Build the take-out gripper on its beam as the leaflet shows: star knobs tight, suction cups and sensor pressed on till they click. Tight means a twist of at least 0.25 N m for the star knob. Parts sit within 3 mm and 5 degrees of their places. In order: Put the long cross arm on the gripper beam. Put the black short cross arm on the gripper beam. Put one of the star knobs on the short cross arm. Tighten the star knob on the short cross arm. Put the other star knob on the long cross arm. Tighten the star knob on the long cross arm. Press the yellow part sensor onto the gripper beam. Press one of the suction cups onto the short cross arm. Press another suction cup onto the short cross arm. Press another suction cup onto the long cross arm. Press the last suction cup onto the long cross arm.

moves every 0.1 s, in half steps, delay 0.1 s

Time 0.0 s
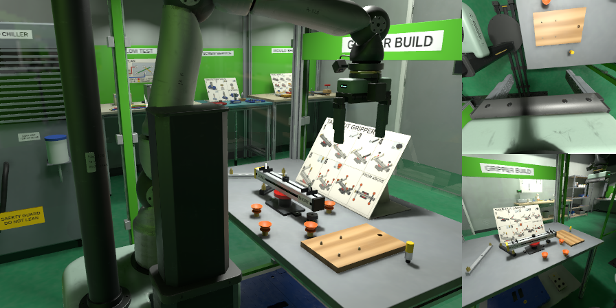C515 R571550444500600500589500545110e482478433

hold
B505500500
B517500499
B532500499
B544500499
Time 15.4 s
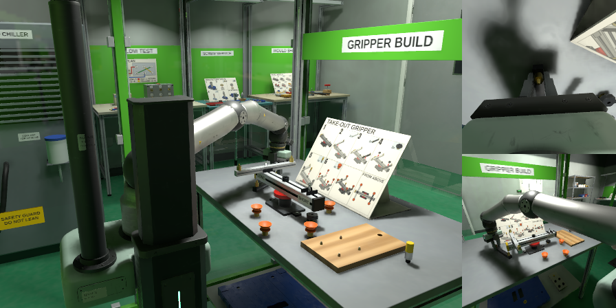C515 R545632615496600494578499438019e500552544

R474496519
R475486516
R481476509
R484472506
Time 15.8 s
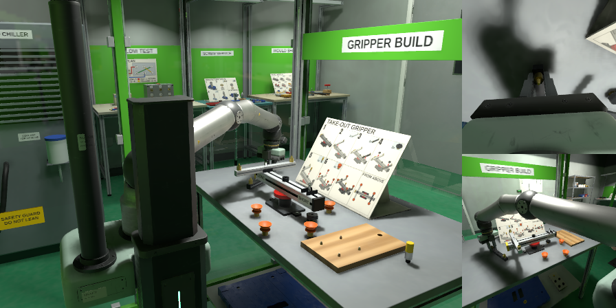C515 R539630619496600495578499438019e497552546

R486466506
R491448502499500502500
R499426496
R507404483500502500500
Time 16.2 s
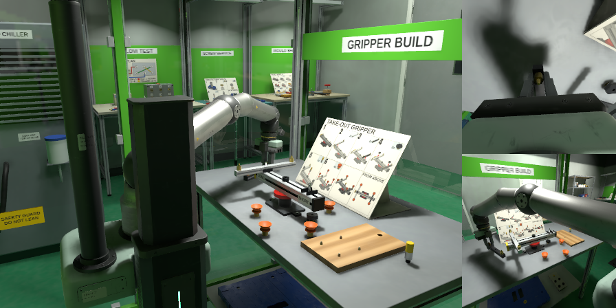C515 R537620619496600495578500438019e495547546

R513394468500504500500
R522402444500508500500
R531420421499510502500e509406440
R540440405499512502500e512412430
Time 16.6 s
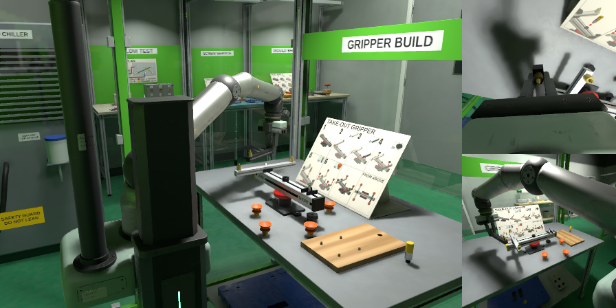C515 R541599610496600496575500434019e494531539

R544460398498514499500e510422430
R543480394498514499500e507434433
R544490390500514500500
R546496388499516502500
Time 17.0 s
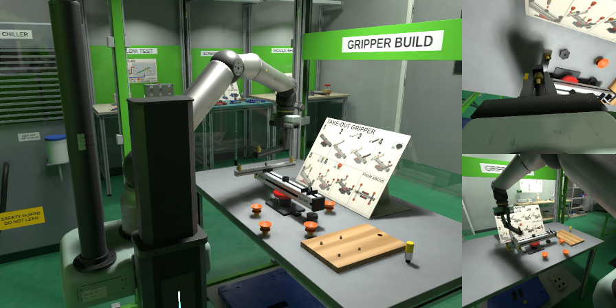C515 R550592587496600496568500427019e497513523

R546500390499516502500
R546504390498514499500
R546506390498514499500
R546510390500516500500
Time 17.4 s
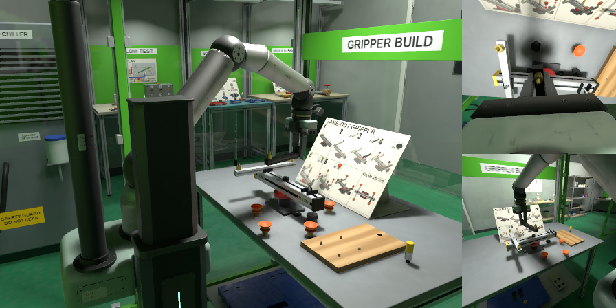C515 R561592562496600497559500419019e498504510

R546512390500516500500
R543516392500514500500
R544518398500514500500
R536518417498512499500
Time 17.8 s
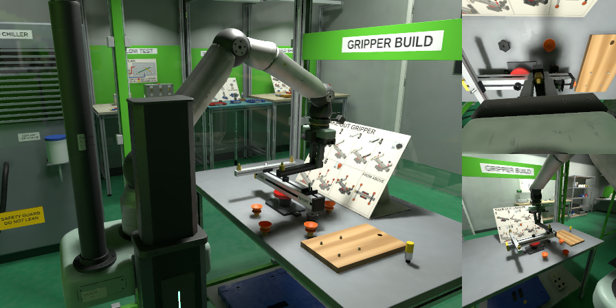C515 R571595538495600498549500413019e500500500

R524514438498508499500
R513508468e509500482
hold
hold
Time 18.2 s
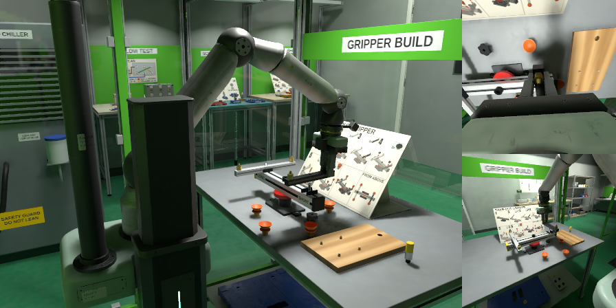C515 R576598526496600498545500411019e503500495

hold
hold
R499508498499502504500
R499518498498502508500
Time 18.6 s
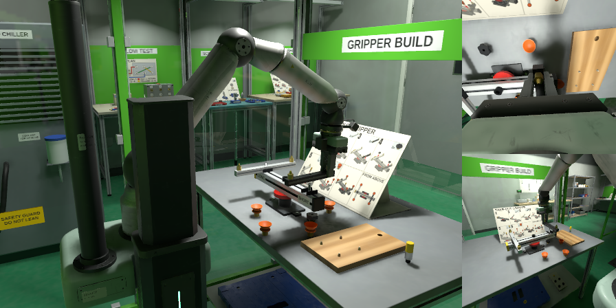C515 R576598527496600498545500411019e503500495

R500524500
R500528500
R498530499
R500526500
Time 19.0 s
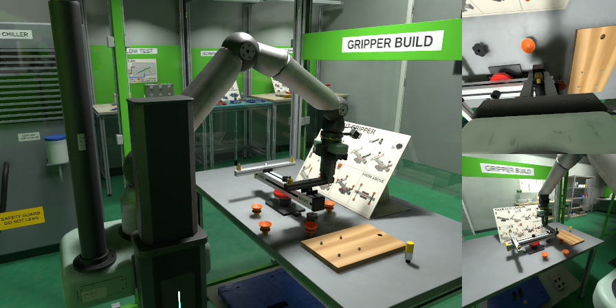C515 R575605526493600497544500410019e507503496

R500520500
R500516500
hold
R498502499
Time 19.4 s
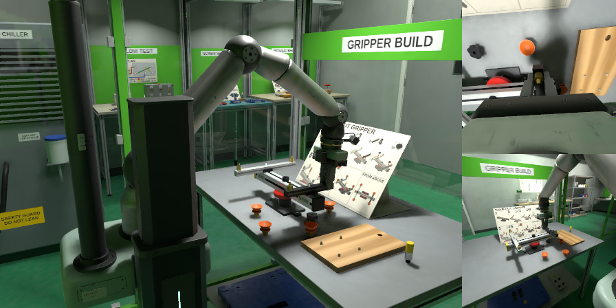C515 R575609526493600497544500410019e508505497

hold
hold
R500500500498500499521
hold
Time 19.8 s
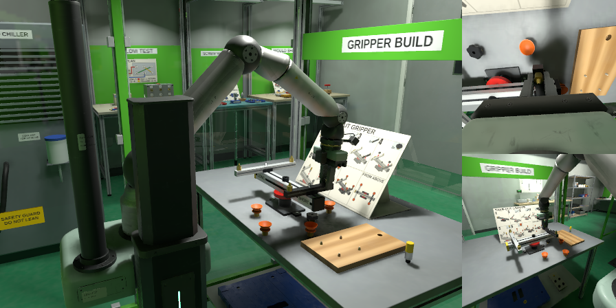C515 R575609526493600497544500410019e508504497

hold
hold
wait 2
R500470500500500500512
R501438498499502502500
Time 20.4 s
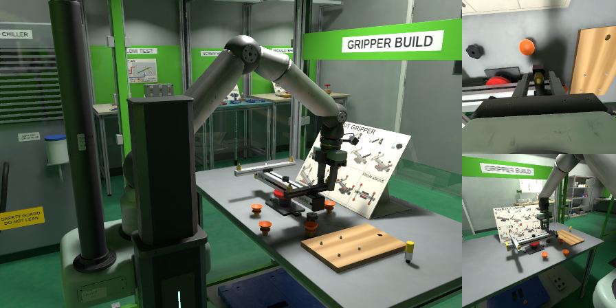C515 R575609526493600496544500410040e508505497

R502422484497510510500
R509428467491522523500
R517456440487544544500
R522492423486564563500
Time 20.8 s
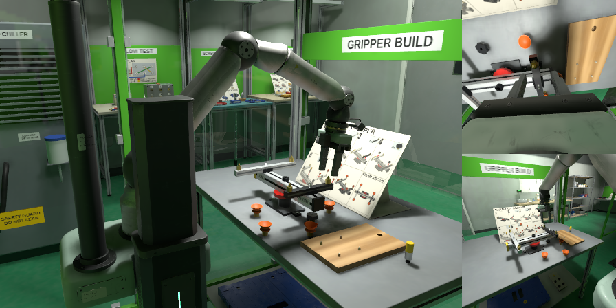C515 R576593523485599494536500407052e507503495

R519544433492564564500
R508582459499552556500
R501596484501536542500
R501596498502522530500
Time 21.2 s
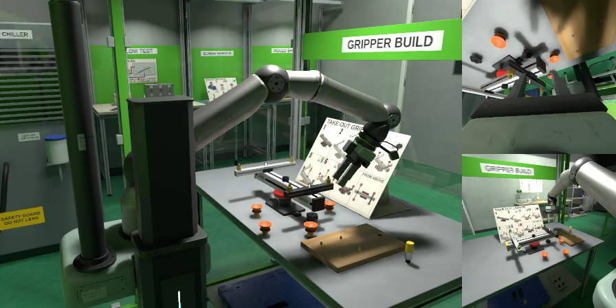C515 R580600510443582505492500400052e528527490

R495584511505512520500
R493576519504506516500
R489560524503502511500
R487548530502500509500
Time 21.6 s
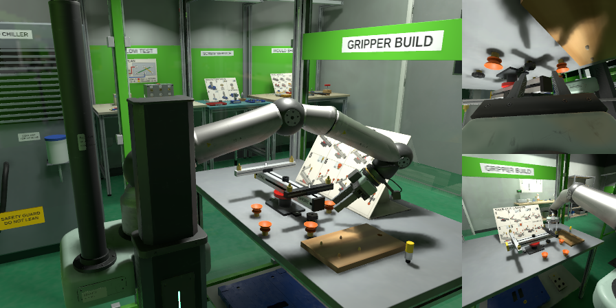C515 R579619511430570514481500402052e537546489

R485534531502500509500
R485526531502500507500
R491512518
R496502505
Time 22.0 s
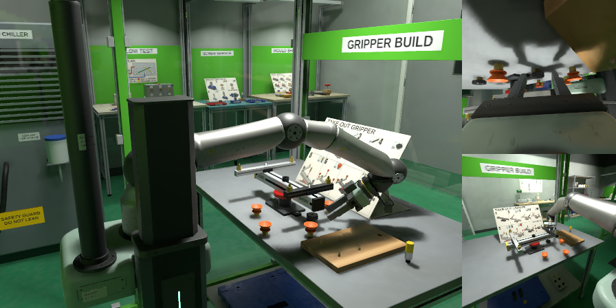C515 R576628518425565515481500402052e538555491

R500500500
hold
R496500501499500502500
R480506505500500508500
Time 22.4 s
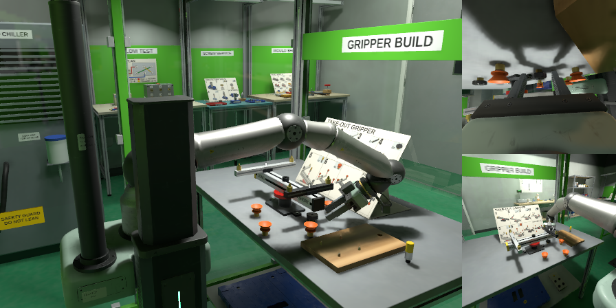C515 R575628519425565515481500402052e538555492

R464510509502500513500
R460512509502500513500
R462510508502500513500
R469510508503500511500
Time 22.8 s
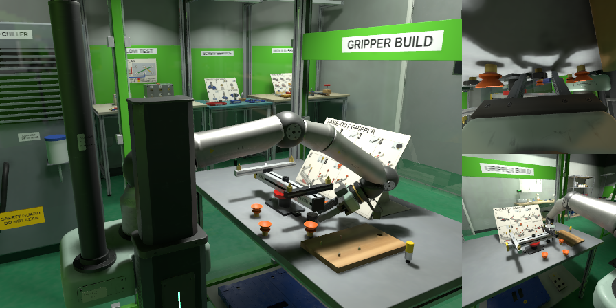C515 R568630520420557516481500402052e538554492

R476508505502500509500
R486502504
R496500501
hold
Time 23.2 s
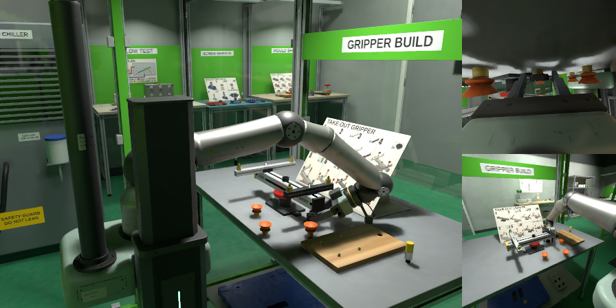C515 R563631522417553516481500402052e537553493

hold
R500500500500500500460
R500500500500500500460
R500500500500500500460
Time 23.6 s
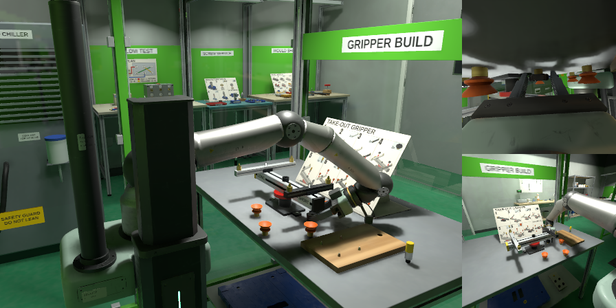C515 R563631521417553516481500402034e537553493

R500500500500500500490
R500500500500500500490
R500500500500500500490
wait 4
R511494497500506500500
R525490493500512500500
R529492487500516500500
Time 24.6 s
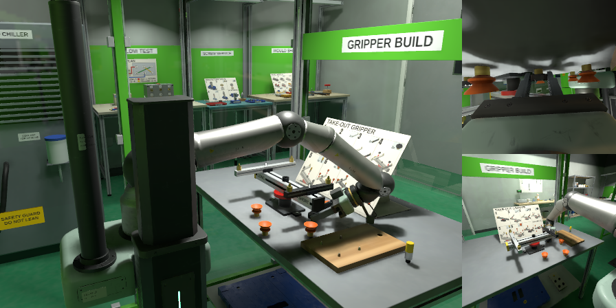C515 R565631521417553519478500403033e538553492

R529492487500520500500
R530490488500526500500
R530490488500532500500
R528488489502536501500
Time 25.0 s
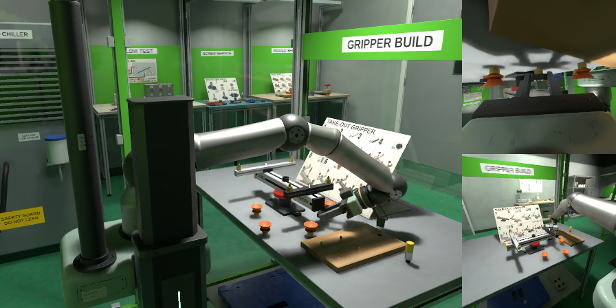C515 R572629518422553533461499408033e539555487

R530488490500538500500
R530490490500538500500
R530488490501536498500
R526480489501532498500e496466463
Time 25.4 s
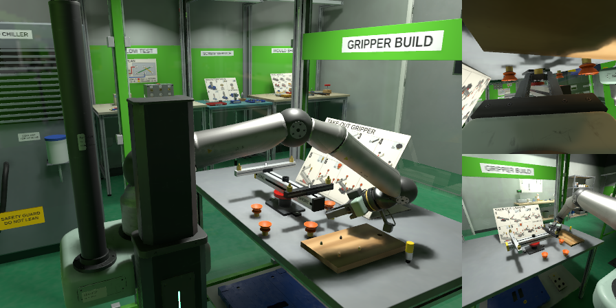C515 R578626516434553554436500423033e540550479

R521468491500524500500
R509442496500514500500
R498416501
R482398505
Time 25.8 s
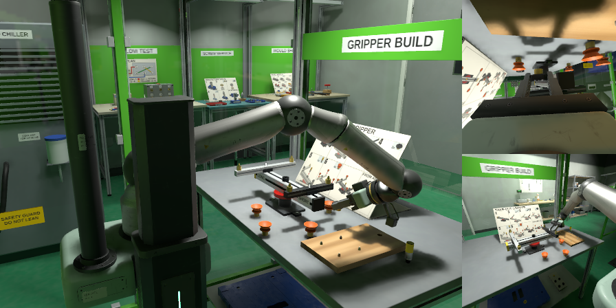C515 R582616515444553564425500434033e538541473

R464398509
R435420517
R415448521
R421478521
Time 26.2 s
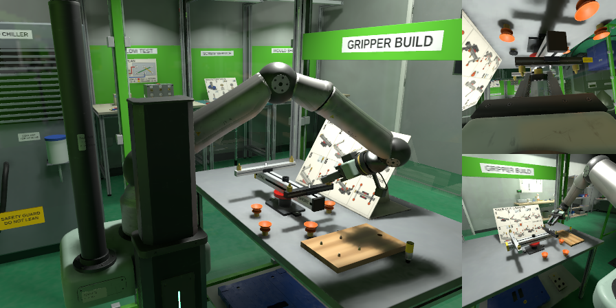C515 R571597517444553564425500434033e528521474

R441498516
R469504508
R489502501
hold
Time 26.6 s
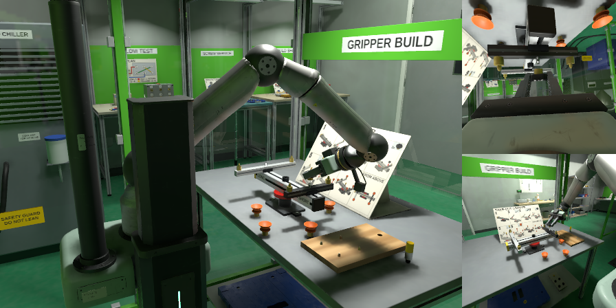C515 R560595520444553564425500434033e520511476

hold
R502508501
R501516502
R499518502501500502500
R500518500
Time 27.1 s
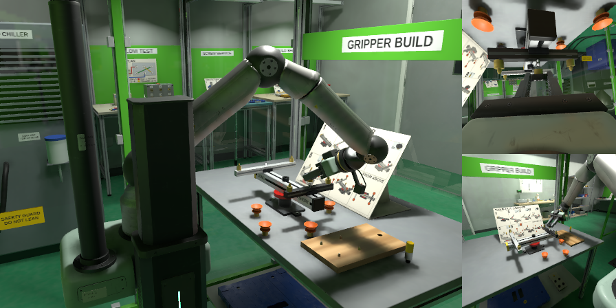C515 R560597520444553563425500434033e521512476

R501516498500500500500
R500512500
R500506500
hold
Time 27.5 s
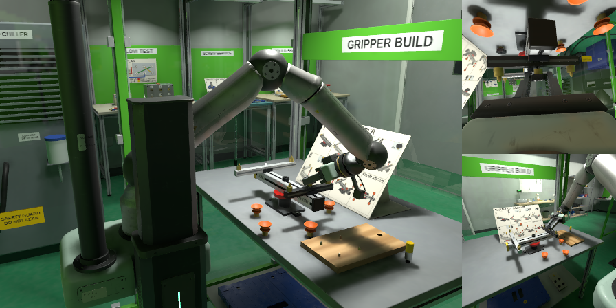C515 R560600520443552564425500433033e523514476

hold
R502504501500524500500
R503502503500548500500
R503502503500556500500
R504502501500556500500
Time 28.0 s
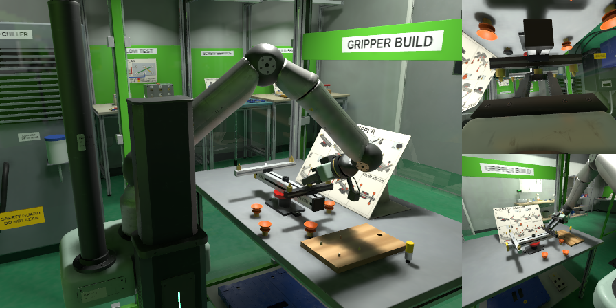C515 R560600520456552573414500448033e519509474

R504502501498556499500
R504502501498556499500
R504502501500556500500
R504502501500550500519
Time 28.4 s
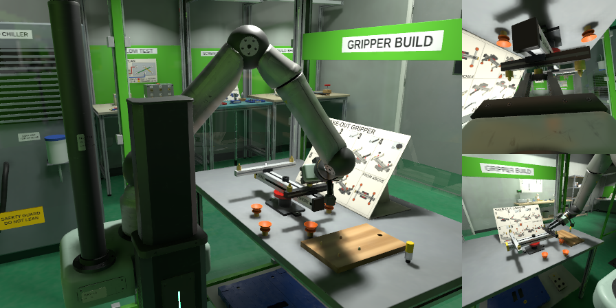C515 R561600521492552585400500490033e509499471

R504502501498530501500
hold
R500498500500500500500
R500496500
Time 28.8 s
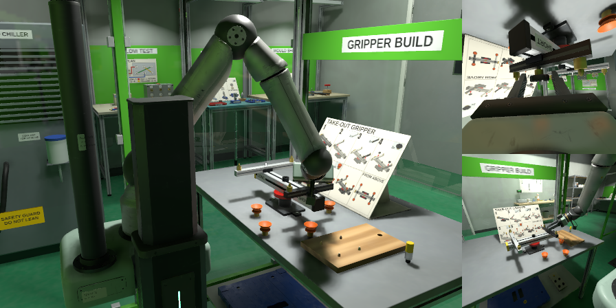C515 R561601521512552584401500515052e503495471

R498478499
R498464499493498502500
R498474499466494509500
R498494499439492516500
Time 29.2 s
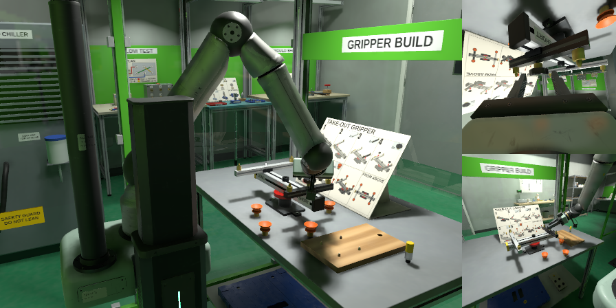C515 R561596521511554583401499514052e500492471

R499502496423492522500
R500504492418492524500
R501502488414494525500
R500498485409496526500
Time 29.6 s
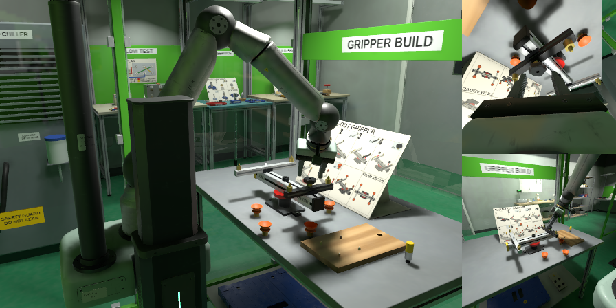C515 R561596520495589545401490510052e492489483

R504498485419498523500
R511500484437500517500
R518508480463500512500
R527516479e532528511
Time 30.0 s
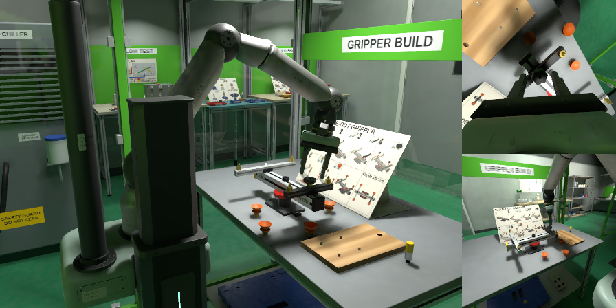C515 R562595516479597488403481517052e496498503

R521522483e524516496
R508524494
R500516500
hold
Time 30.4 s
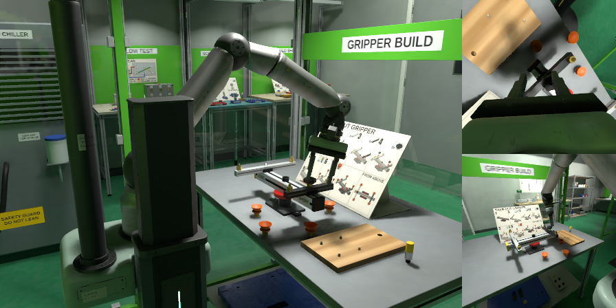C515 R566599513476596483404479518052e501503504

hold
R488510513
R482510526
R494510536
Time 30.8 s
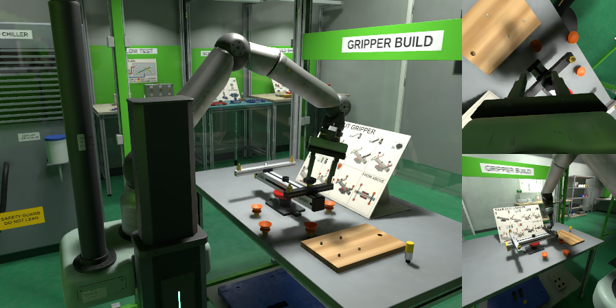C515 R565599514476596483404479518051e501502504

R516512532
R531512515
R535512493
R522512475
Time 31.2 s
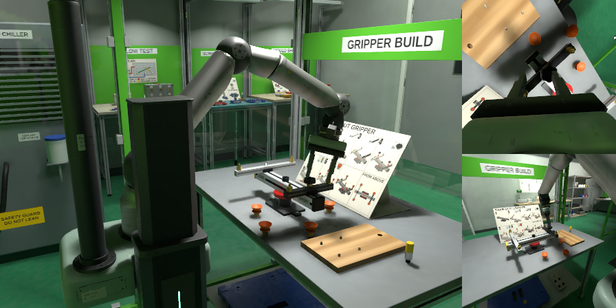C515 R568599519475595483404478518052e503506507

R502510463
R480510467
R465510484
R466510509
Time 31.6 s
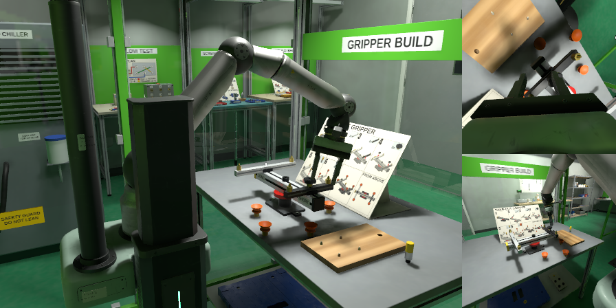C515 R569599513476596484404479518051e503504505

R475510528
R495512538
R517512534
R533512516
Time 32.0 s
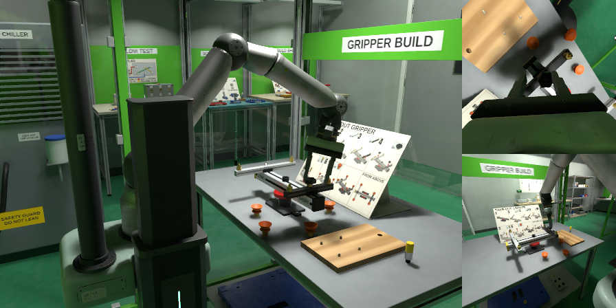C515 R564599517476595483404479518052e500503506

R535512493
R522512475
R502510463
R480510469
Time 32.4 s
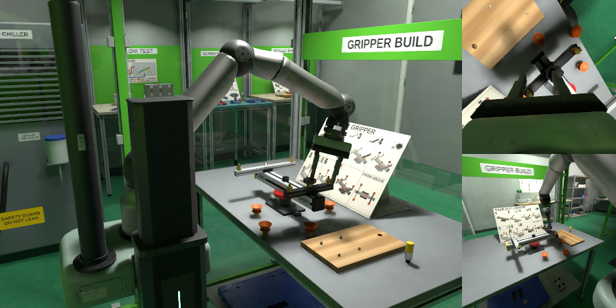C515 R570599517475595483404478518052e504507507

R465510484e478476490
R466510509e480482498
R475512528e487494511
R495512538
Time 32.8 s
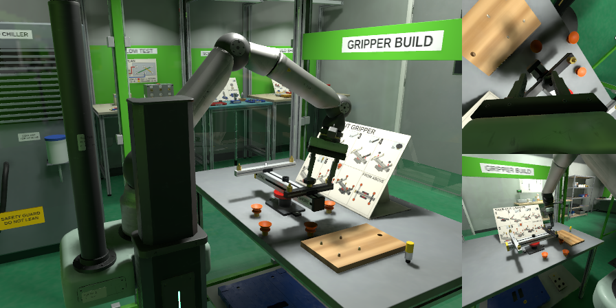C515 R565599513476596483404479519052e501502504

R517512536
R533512516
R535512493
R521510471
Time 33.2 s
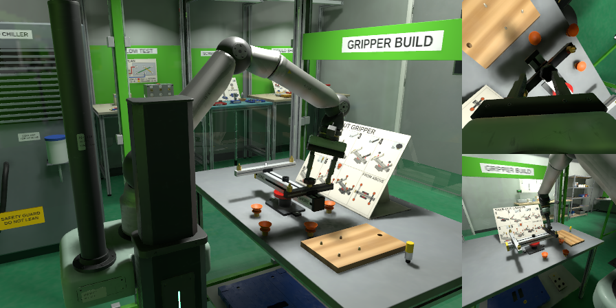C515 R568599519475595483404478518052e503506507

R503510461
R480510467
R465510484
R464510509
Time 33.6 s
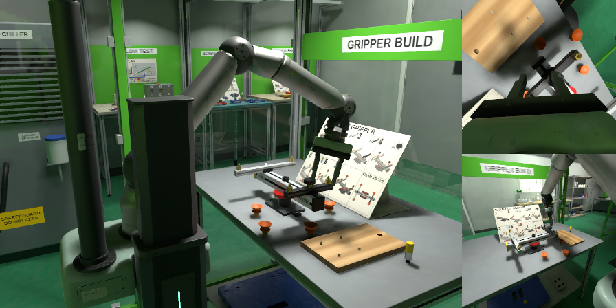C515 R569599513476596484404479518051e503504505

R475512528
R497512539
R517512534
R531512515
